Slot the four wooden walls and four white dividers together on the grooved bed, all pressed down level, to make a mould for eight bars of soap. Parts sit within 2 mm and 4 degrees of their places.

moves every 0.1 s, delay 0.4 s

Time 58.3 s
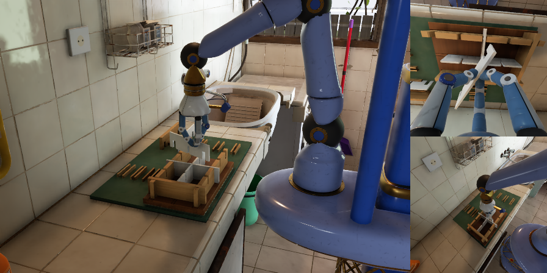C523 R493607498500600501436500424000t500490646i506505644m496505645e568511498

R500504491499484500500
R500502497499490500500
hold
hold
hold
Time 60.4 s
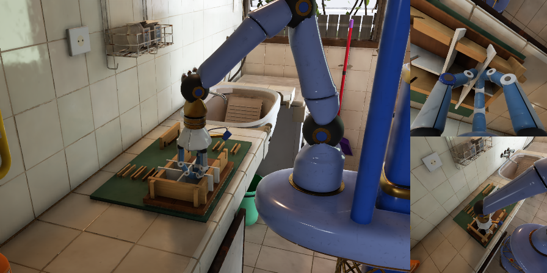C523 R493625484498600502466501406000t500490646i506505644m496505645e557514499

R500499500t500507497i492495496m508494495
Rt500499500i501500500m499500500
Rt500499500i501501500m499500500
Rt500499499i501501499m499501499
Rt500499499i502501499m499501499
Rt500499499
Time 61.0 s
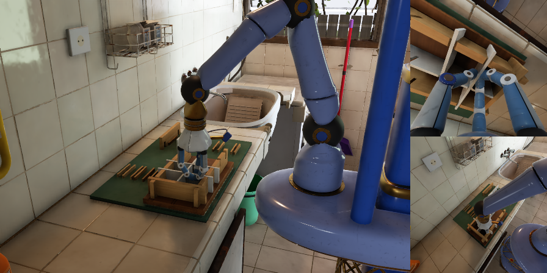C523 R493625484498600502466501406001t500489647i506506644m495506646e558514499

R500496500t500496500i505502501m496502500
R500488500500501500500t500491500i513506502m489505500
R500482503500505500500i513505503m489504501
R499480507500512500500i507503502m491503501
R497483516500518500500
R495491529499519500500
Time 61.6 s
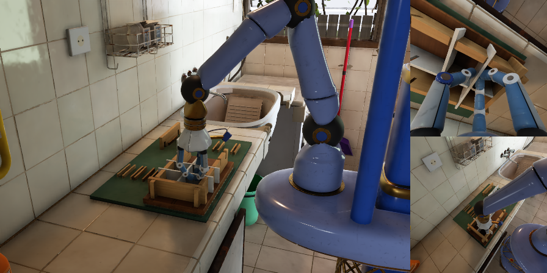C523 R493624484498600502465501406010t500485646i510508644m491508645e559513498

R493497539499519500500
R493500544500519500500
R493500546500519500500m499500500
R492500547500519500500
R492500548500520500500
